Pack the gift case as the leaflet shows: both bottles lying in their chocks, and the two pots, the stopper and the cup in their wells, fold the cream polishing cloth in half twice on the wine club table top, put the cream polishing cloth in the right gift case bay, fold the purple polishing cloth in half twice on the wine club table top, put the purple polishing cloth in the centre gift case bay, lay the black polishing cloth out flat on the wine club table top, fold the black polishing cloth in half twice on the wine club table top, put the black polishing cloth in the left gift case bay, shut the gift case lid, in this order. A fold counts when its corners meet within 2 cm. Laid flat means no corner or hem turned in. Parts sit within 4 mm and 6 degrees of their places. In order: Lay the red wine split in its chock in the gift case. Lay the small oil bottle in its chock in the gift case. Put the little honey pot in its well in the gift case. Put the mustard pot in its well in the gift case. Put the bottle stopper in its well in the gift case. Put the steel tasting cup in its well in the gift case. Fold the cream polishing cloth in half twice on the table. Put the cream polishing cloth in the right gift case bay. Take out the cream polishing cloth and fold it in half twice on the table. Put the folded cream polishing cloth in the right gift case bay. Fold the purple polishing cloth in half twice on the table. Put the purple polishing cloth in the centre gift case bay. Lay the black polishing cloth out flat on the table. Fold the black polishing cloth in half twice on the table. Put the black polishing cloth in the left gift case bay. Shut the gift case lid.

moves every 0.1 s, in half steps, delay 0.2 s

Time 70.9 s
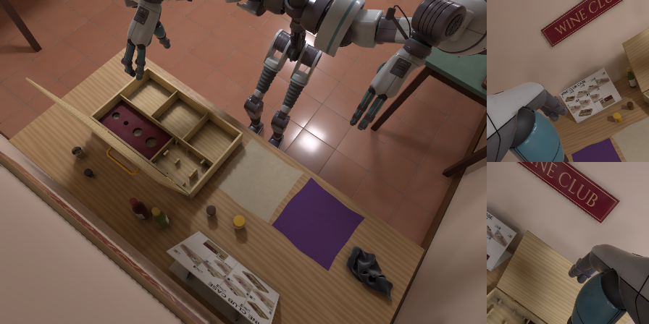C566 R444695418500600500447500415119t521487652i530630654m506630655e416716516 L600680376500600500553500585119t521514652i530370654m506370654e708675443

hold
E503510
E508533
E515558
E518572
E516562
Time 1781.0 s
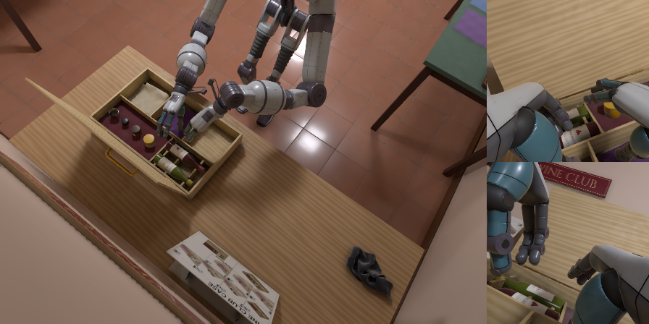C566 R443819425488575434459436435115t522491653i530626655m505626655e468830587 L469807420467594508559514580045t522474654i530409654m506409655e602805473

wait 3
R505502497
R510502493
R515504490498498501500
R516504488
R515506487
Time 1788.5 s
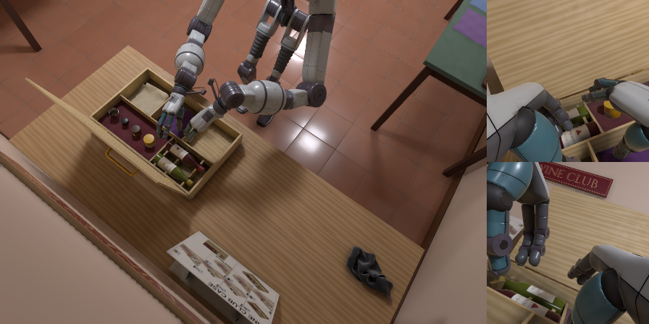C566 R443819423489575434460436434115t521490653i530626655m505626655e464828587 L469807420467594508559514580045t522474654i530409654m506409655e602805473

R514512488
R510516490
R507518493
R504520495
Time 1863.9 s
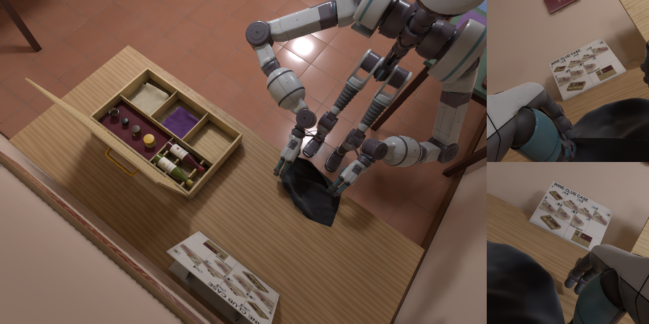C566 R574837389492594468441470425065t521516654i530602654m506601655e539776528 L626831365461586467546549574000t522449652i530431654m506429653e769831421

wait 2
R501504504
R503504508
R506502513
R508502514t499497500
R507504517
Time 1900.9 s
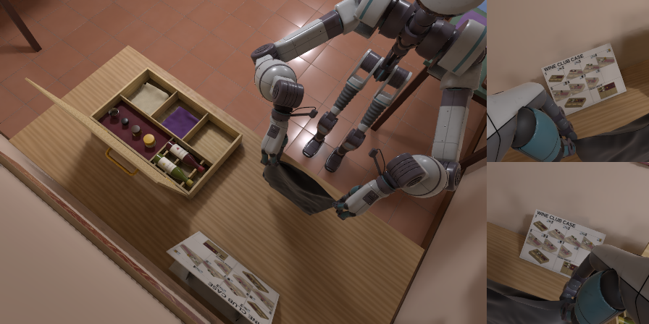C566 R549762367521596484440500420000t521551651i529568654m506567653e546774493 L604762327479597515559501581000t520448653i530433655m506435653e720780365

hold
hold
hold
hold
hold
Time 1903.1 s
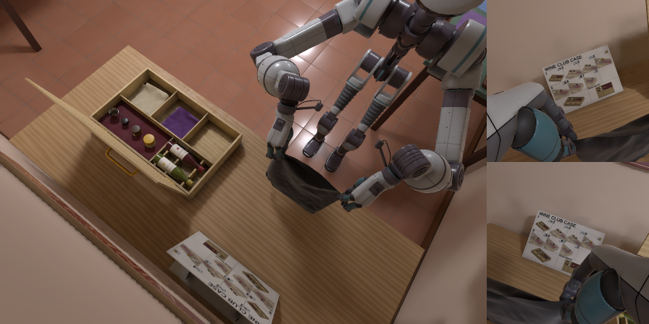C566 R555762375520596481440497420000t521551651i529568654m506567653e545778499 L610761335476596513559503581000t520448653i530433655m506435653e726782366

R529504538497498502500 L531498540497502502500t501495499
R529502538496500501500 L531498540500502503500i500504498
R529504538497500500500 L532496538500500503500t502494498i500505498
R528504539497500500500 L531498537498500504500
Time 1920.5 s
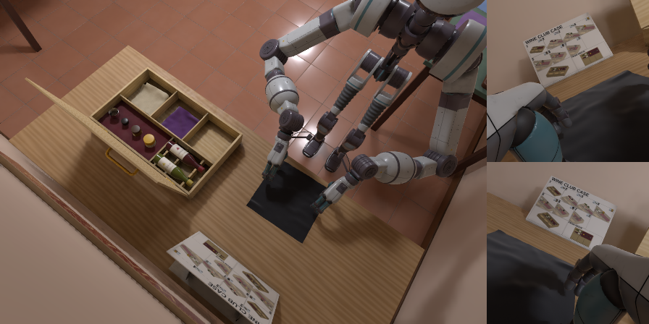C566 R561836385499595469443474422059t521519653i530598655m505598655e562810536 L610837352471595490558526578059t521482653i530402655m505402655e752820398

R502506499 L500508500
R502506499
Rt501499500 L499506498t500502500
L499504498
R499504498t501498501
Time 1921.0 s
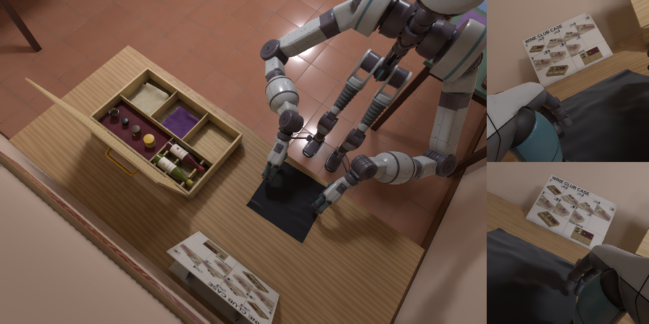C566 R561837385499595470443474422058t521519653i530598655m505598655e562811536 L610837352471595490558526578058t521481653i530402655m505402655e752821398

Rt501497501
hold
Lt500502501
Rt501497500
hold
Lt501503500
R503504500t501496500 L501506502
R506504505 L505506507
R511506509 L510504510
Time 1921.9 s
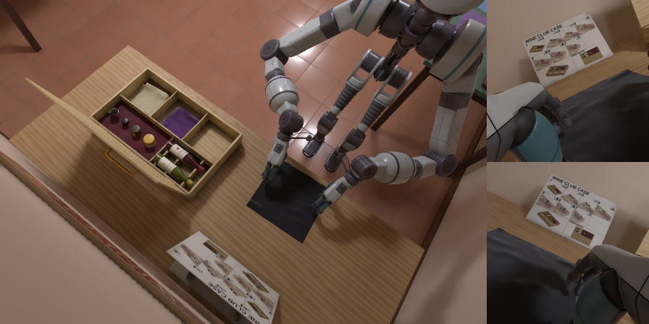C566 R561837385499595470443474422059t521519653i530598655m505598655e562811536 L610837352471595490558526578059t521481654i530402655m505402655e752821398

R516506516t501496500 L513506515t500504500
R518506519 L516506516t499505500
R519508521 L517508517
R518510519 L517508517t499506500
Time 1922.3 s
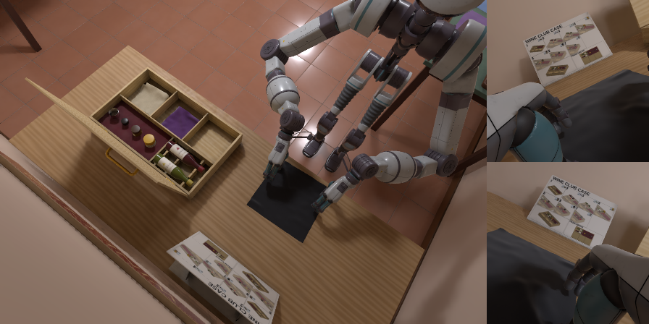C566 R563837386499595469443474422058t522519653i530598655m505598655e563811537 L612837353470595490557526578058t522480653i530402655m505402655e754821399

R519510521 L516510518
R519510521t499494501 L516510518t498507501
R519510521t499492501 L516510518t498508501
R521510519 L516510518t498509501
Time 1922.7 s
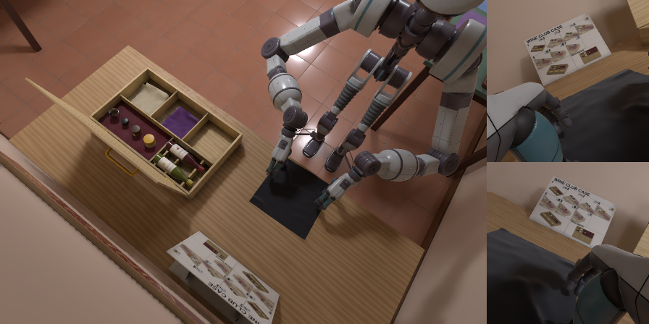C566 R566838390499595469443474422057t523521653i530598655m505598655e564812541 L615838357470595490557526578057t522479653i530402655m505402655e758822401

R521512519t498490501 L517512517t498510500
R519512521t498489501 L517512517t498511500
R519512521t498488501 L517512517t498512500
R519512521t498487500 L518512519t497513501
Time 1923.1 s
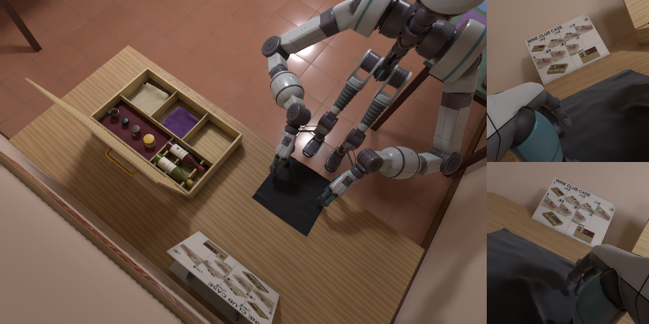C566 R570838394499595469443474422055t522522653i530598655m505598655e565813544 L618838360470595490557526578056t522478653i530402655m505402655e761822403

R519512521t498486500 L518512519
R518512519 L514514517t497513501
R513512515t499486500 L511514512t497514500
R510512510 L509512509t498514500
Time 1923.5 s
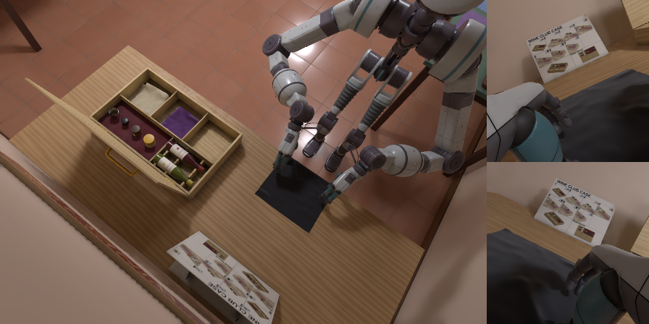C566 R574837398499595469443474422057t521521653i530598655m505598655e566814547 L622838364470595490557526578057t522479653i530402655m505402655e765823405

Rt499487500 Lt498515500
R501512502 Lt498515500
hold
L501512502
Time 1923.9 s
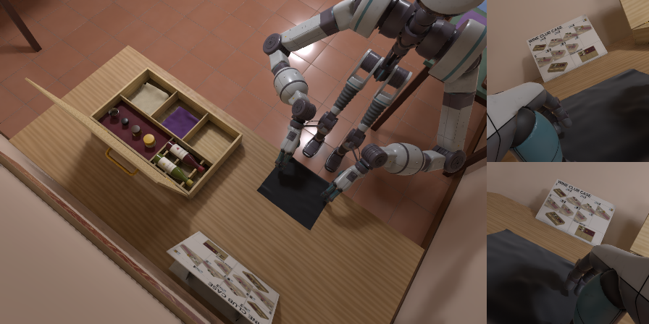C566 R576837401499595470443474422059t521518653i530598655m505598655e566814549 L624837366470595490557526578058t521481653i530402655m505402655e766823405

Rt499488500
Lt498513499
hold
hold
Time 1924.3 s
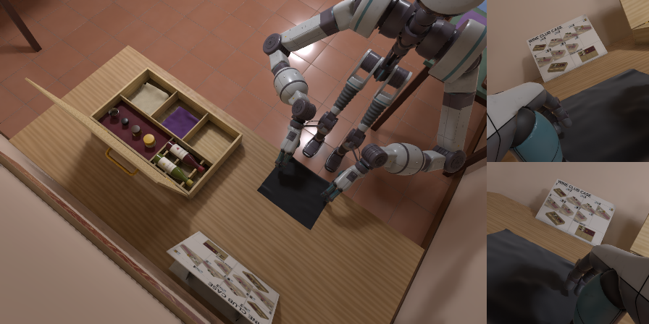C566 R576837401499595470443475422060t521518653i530598655m505598655e566814549 L624837366471595490558526578060t521482653i530402655m505402655e766823405

R501504502 L500504500
R500496503 L500496500t499510500
R498486501 L500486500
R501476502t500500501i500502500m500501500 L503476500t501499501m501499500
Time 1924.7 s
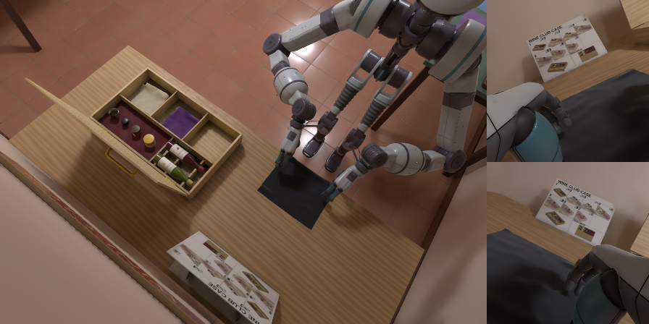C566 R576837401499595470443475422062t521516653i530598655m505598655e566814549 L624837366471595491558525578064t521486653i530402655m505402655e766823405

R505474507494500502500t501508500 L506474505496500505500t502487500i500504499m501501499
R506480513488500504500t501503500i500499500m500499500 L511478509494502509500t501494500i500497500m500497499
R509484516483498504500t501507500i500497500m500500499 L515482514489502513500t501494500
R511484519480498507500t500501500i500503500m500504500 L518482514487502516500t500500501i500494500
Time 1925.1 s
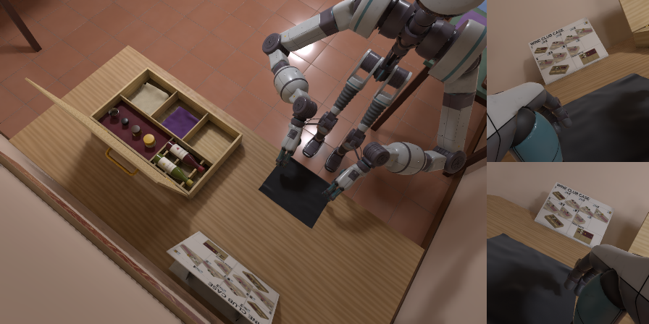C566 R576833401499595468443473422069t520510654i530599655m505598655e566813550 L624833366469595489557527577068t520491653i530403654m506402655e767822405

R511486522480498507500 L519486516488502518500t500501500i500497500m500498500
R513488525479498508500 L521486512488502518500i500498500m500498500
R512490524479498508500t500498500i500503500m500503500e522502555 L520488515486504518500t500502499i500498500m500497500
R515494524479498508500t500499500 L522490517486504518500t500501500
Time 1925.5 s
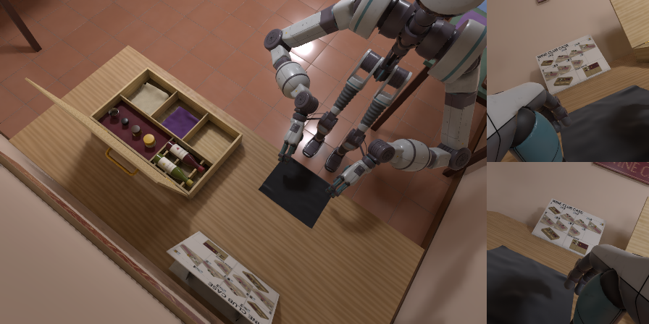C566 R578829404495590456445461426066t521514654i530600655m505601654e569814559 L627829368460590483555539574067t521486654i530399654m506399654e775823410

R515494524479496508500t500498500i500503500m500502500 L521494519487504519500t500502500i500497500m500498500e547504545
R516500526477496506500 L521500519487502519500i500499500e544508552
R517504527479496508500t500498500i500502500m500502500 L521506522486504518500t500502500i500498500m500498500e541512564
R518508529479496508500 L521508527486504518500e537516577
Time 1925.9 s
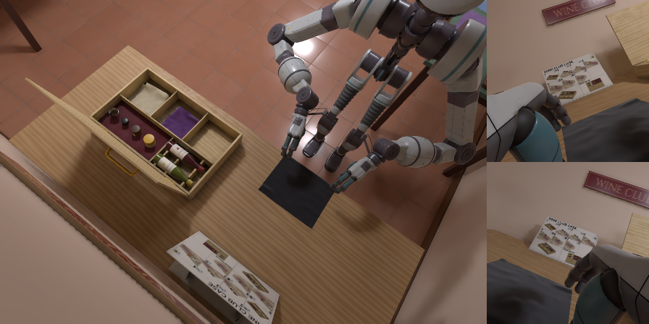C566 R581827409491582443449447432071t521513653i530603655m505604654e574815570 L631826371448582476551552568071t521487653i530397654m506396654e784823418

R518512529479496508500t500498500i500502500 L522510528486504518500t500502500i500498500
R520516528479496508500m501501500 L520512528486504518500
R520516525478496511500t500498500m501501500 L519512526484504519500t500502500i500498500m500499500
R520516525478496511500t500498500i500501500m500502500 L520516525484504519500
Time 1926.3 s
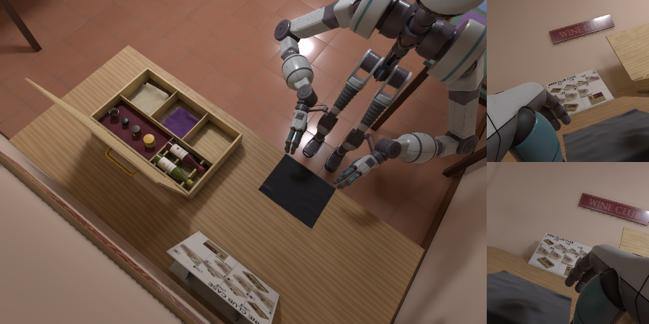C566 R584827414489572431454435439074t521511654i530605655m505606654e585818581 L635827376438572470546565561074t521489653i530395654m505394654e792826432

R519518523479496508500i500501500m500502500 L522522524486504518500t501502500m500498500
R516522523481496508500t500498500i500502500m500502500 L519526523489504515500
R515530521483496507500 L517530520488504514500t500502500i500498500m500498500
R514534520485496506500t500498500i500502500m500502500 L514534517488504514500t500501500i500499500
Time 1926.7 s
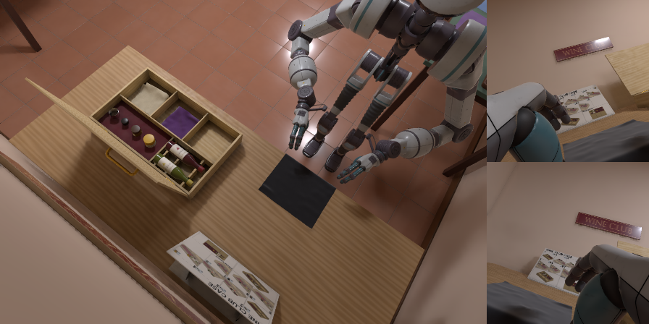C566 R588829419488560421461424448078t521509654i530607655m506607654e607826589 L639829381428560465539576552078t521491653i530393654m505394654e795831453

R513538518485496506500 L513538515489504513500t500502500i500498500m500498500
R509538516486498508500t500498500i500502500m500502500 L512538514491504511500t500501500m500499501
R504538509489498505500 L507536507491502509500t500502500i499498500m500498501
R498536501491498504500t500498500e595518450 L502536499493500507500t500501500
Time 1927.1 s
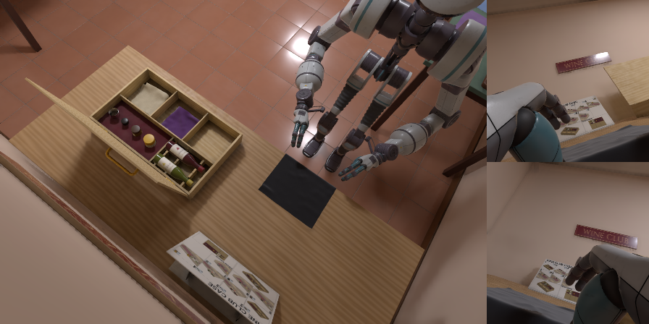C566 R591835423487550414467417456081t521507654i530609655m506609654e639834589 L642834385422550463533584544081t521492653i530392654m505392654e788836477

R491534494m500501500e560516453 L494534492496500505500t500502500
R488536486497500502500e536514457 L491534487497500502500t500501500i500499500
R487534482 L488532484497500502500
R486530483498500501500i500501500 L488530484t500501500m500499500
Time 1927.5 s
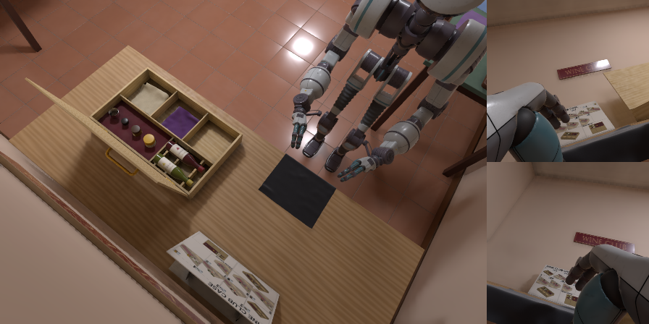C566 R591842424487544411471413461084t521506654i530610655m506610654e661839579 L642841385419544461529587539084t521494653i529390654m505390655e778839490

R489524488498500501500 L491524487
R491516491 L493516490
L497508495500500500500
R499502498
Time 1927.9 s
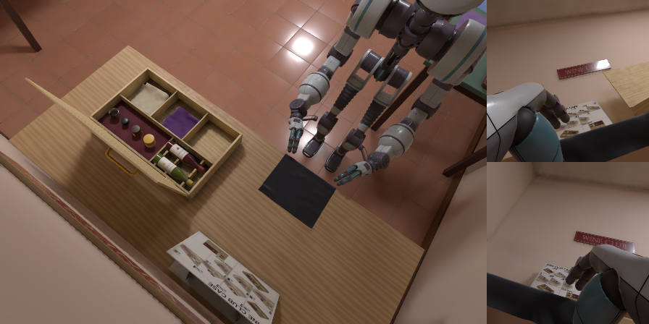C566 R588848420486542410472412463085t521505654i530611655m506611654e663841572 L640847382418542461528588538085t521495653i530389654m505389655e772841491

hold
hold
Rt500499500m500501500 Li500499500m500499500
R498500497 L498502497
R494500492 L494502492
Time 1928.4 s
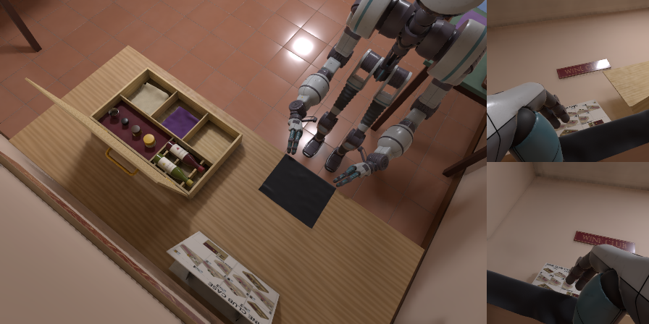C566 R588849420486542410472412463085t521505654i530611655m506611654e663841571 L640848382418542461527588538086t521495653i530389654m505389655e771841490

R492500489i499501500m500501500 L492502489t500501500i500499500
R493502490 L490502490
R493502490 L491502491
R493500490i500501500 L491502491
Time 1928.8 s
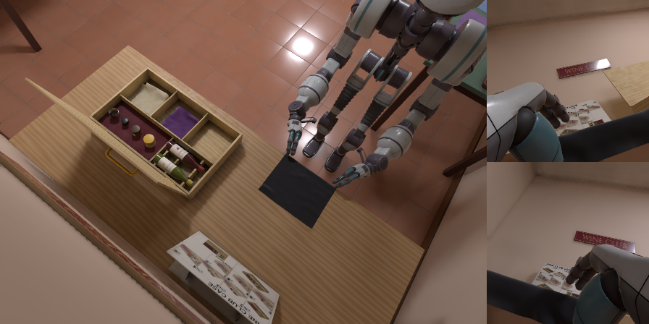C566 R587849418486542410472411463087t521504654i530611655m506612654e662842570 L638848380418542461527588538087t521495653i530388654m505388655e770842489

R493500490 L491500491e488504494
R494500492t501498500m500501500 L491500491t500501500i500499500m500499500
R493500490i500501500 L491502491
R491500491 L491502491
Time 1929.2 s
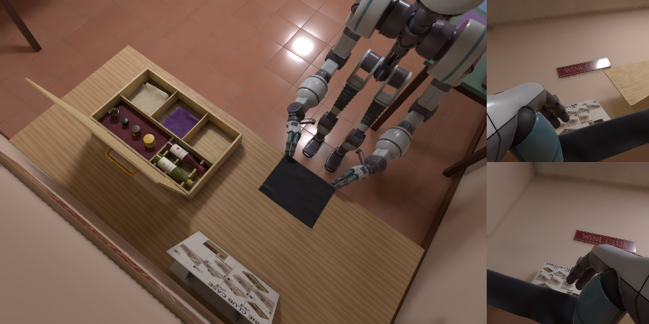C566 R585849416486542410472412463087t521504654i530612655m506612654e660843568 L637849378418542461527588538087t521496653i530388654m505388655e768843487

R491500491 L491502491t500501500
R493500490 L491502491
R493500490 L493502490
R493500490 L493500490
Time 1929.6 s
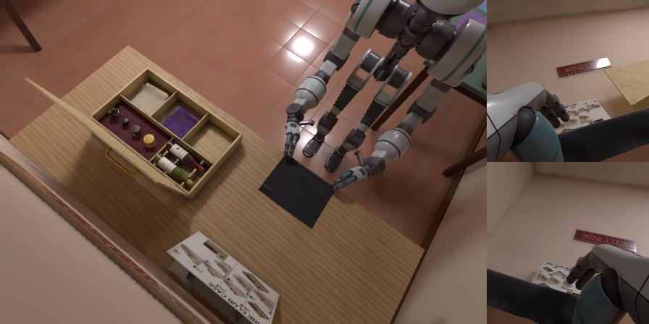C566 R584849414486542410472412463090t522503654i530613655m506613654e658843567 L635849376418542461527588538089t521497653i530387655m505388655e766843485

R490500490502500499500 L493500490
R492500489 L491500491
R491500491 L493502490
R494500492 L493502490
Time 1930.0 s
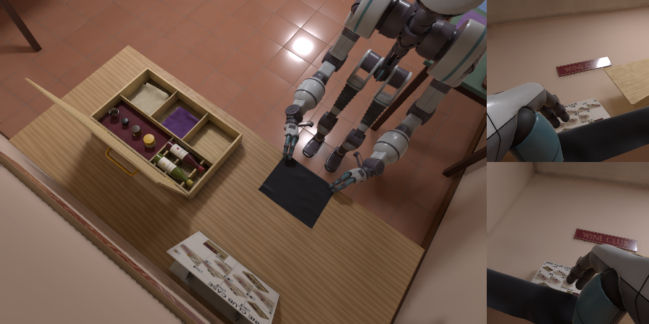C566 R582849412486543411472412462090t522503654i530613655m506613654e656844565 L633849374418542461527588538089t521497653i530387655m505388655e765844483

R493500490 L496500491
R493500490 L494500492
R493500490 L493500490
R493500490 L492500489
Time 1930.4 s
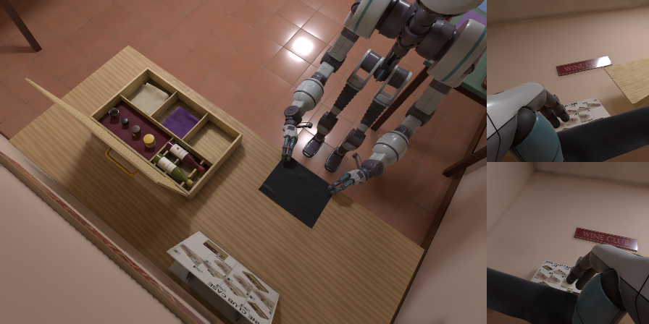C566 R581849410486543411472412462090t522503654i530613655m506613654e653844564 L632849372418542461527588538089t521497653i530387655m505388655e764844481

R493498490i500499500m500499500 L493498490t500499500i500501500
R493496490t500501500 L494496492m500501500
R494494492t500508500i500495500m500497500 L495494493t500498500i500502500
R498492497t500501500i500498500 L498492497t500497500i500502500
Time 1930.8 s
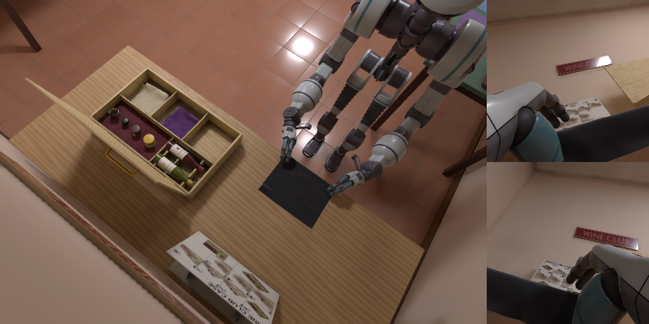C566 R579849408486543411472412462089t522503654i530612655m506613654e651845562 L630849370418542461527588538089t521497653i530388655m505388655e763845479

R501492502t500503500i500497500m500496500 L501492502t500489500i500507500m500503499
R505492507t500505500i500496500e511500502 L503490505t500497500i500503500m500503500
R506494508t500498500i501500500m500499500e512500504 L505492507t500493500i500505500m500503500
R507494510t500500499i500498500m500497500e510498507 L506492508t500501500i500501500m501500500
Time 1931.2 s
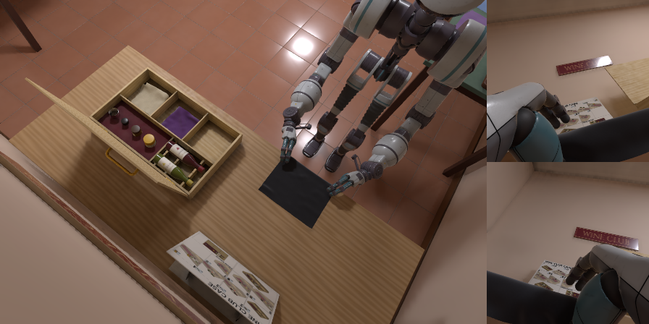C566 R579847407486543411472412462082t522506654i529609655m506609654e649845562 L630848370418542461528588538079t521491653i530392654m505390654e763845477

R507494510t500499500m500499500e505498511 L506496508m500503500
R507494510t500511500i500493500m500497500e505498511 L507496510t500499500i500502500m500502500
R507496510t500502500i500498500e505498511 L507496510m500505500
R506494508t500503500i500498500m500497500e504496509 L506494508t500497500i500503500m500501500
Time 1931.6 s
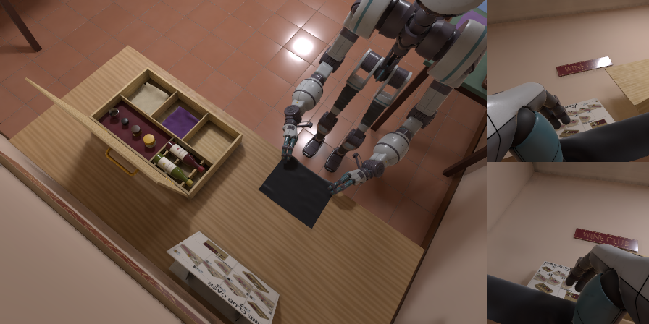C566 R580846410486543411472412462079t522508653i530607655m506607654e651844564 L631846372418542461528588538076t521490653i529394654m506392654e765844478

R506496508t500505500i500495500m500496500e504496509 L506496508t500489500i500508500m500503500
R506494508t501518498i500487499m500493499e504496509 L506496508t500498500i500503500m500502500
R507494510t500501500i500498500m500498500e505498511 L507496510t500498500i500502500
R506494508t499499500i500499500m500497500e504498509 L507494510t501490499i500507499m500506499
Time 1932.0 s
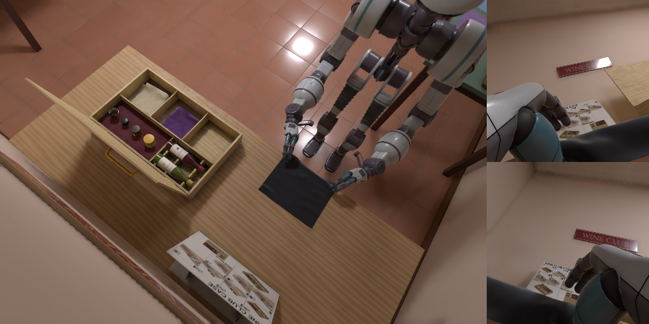C566 R582845411486543411472412462067t522514654i530601655m506603654e652844566 L633845373418542461528588538066t521483653i529400655m506395654e767844480

R507496507t499495501m500498501e504498509 L507494510t500499500i500502500m500502500
R507492507e504496509 L506492508m500504500
R507494507t500502500i500497500e504496512 L505494507t499501500i500500501m500504500
R506492508t500501500i500499500e503496510 L505492507t500499500m500505500
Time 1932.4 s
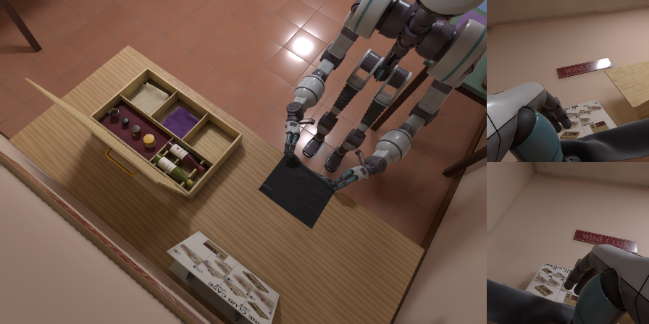C566 R583844413486543411472412462061t521517654i530598655m506599654e653843568 L634844375418542461528588538057t522479653i529404654m506399654e769843481

R506492508t500508499i500496499m500497499e503498510 L505490507t500496500i500504500m500505500
R505490507t500502500i500498500m500498500e500498510 L506490505t500496500i500504500m500505500
R503492505t500504500i500495500m500495500e499498508 L506490505t500492499i500506499m500502500
R503490505t500504500m500495500e499496508 L503492505t501481497i500513498m500505499
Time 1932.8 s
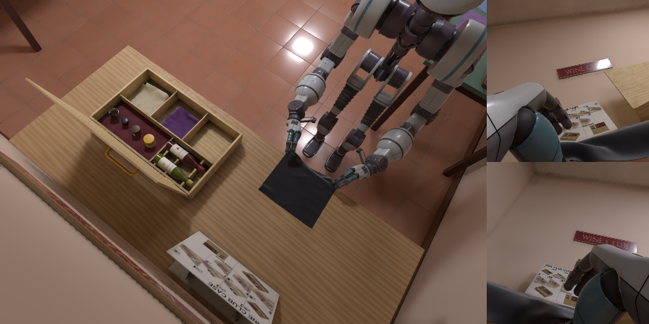C566 R584842415486543411472412462054t521521653i530595654m506597654e653843570 L635842377418542461528588538053t521479653i529406655m506405654e770843482

R503492505t500504500i500495500m500495500e499496508 L502492506t500499500i501502500m500502500
R502494503t500504500i500495500m500495500e497498507 L501494504t500501501i501501501m500504501
R502496503t500504500m500495500e499500506 L502494503t499504502i500499501m500504501
R501496502t500504500i500497500m500495500e500500503 Lm500504500
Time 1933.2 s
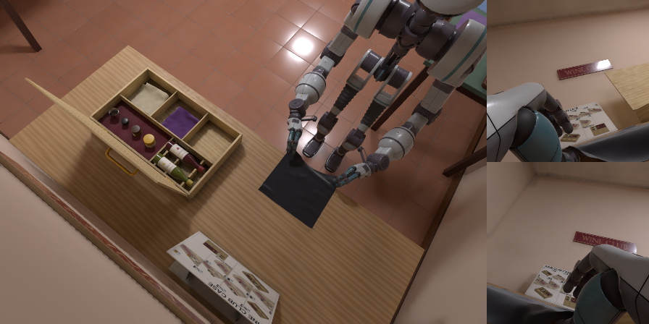C566 R585840416486543411472412462045t521525653i530590654m506591654e653842572 L636840378418542461528588538037t522468652i530414654m506409654e772842482

Rt500507498i500496499m500498499e498500501 Lt501493499i500506499
R500496500t501516497i500490498m500495499 Lt500499500i500501500
Rt500501500i501500500m499500500 L500500500i500499500m500501500
Rt500504500i500498500m500497500
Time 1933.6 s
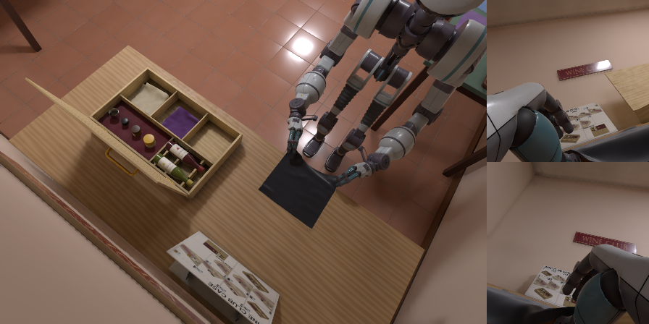C566 R585840416486543411472412462034t522531653i530585654m506586654e653842573 L636840378418542461528588538034t522468653i530416654m506413654e773842482

Rt499492502i500506502m500502501
Ri500503501 Lt500501500
hold
hold
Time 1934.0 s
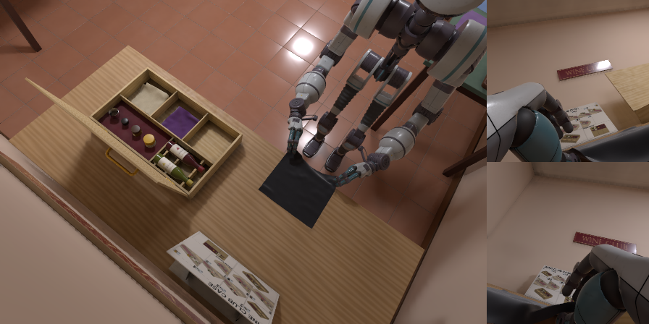C566 R585839416486543411472412462031t522534653i530584654m506585654e652842573 L636840378418542461527588538036t521469653i530414655m506414654e773842482

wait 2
R498502501t500502500i500499500 L500500503t500498500i500502500m500502500
R498504501t500503500i500497500m500498500 L499502506t500496499m500501500
R500506503t500502500i500499500m500499500 L497502507t501493498i500504499m500502499
R500504503t501505499i500497499m500498499 L499502506t500497500i500502500m500502500
